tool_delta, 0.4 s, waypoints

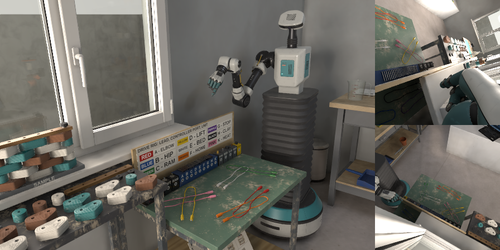R 140 386 1815, -41 91 -5, -17 -13 -98, 72, tips 15 -12 123, 15 106 124, 6 44 75, -10 40 66, -21 39 60. Base. Camera 783, -1 30 95, 100 4 0

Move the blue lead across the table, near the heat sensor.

R500501500500500500499t500500500i500500500m500499501r500500500l500500500 B500472523
